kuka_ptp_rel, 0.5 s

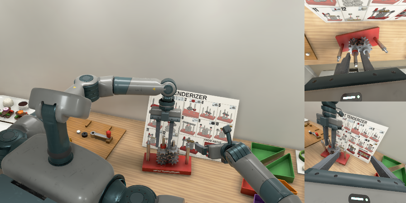R joints 96 77 -99 128 -111 32 -156, 608 -273 228, 65 53 -54, 63 -78 0, 128. L joints 89 8 -89 71 -72 92 -96, 604 -51 131, -32 -12 -94, 36 -93 0, 40. Torso joints 726. Base. Camera -460 -565 1169, 73 39 -57, 49 -87 2

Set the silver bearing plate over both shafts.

L: PTP_REL {A1 0.68, A2 0.00, A3 0.38, A4 -0.17, A5 0.49, A6 0.68, A7 0.08}
L: GRIP(31.4)
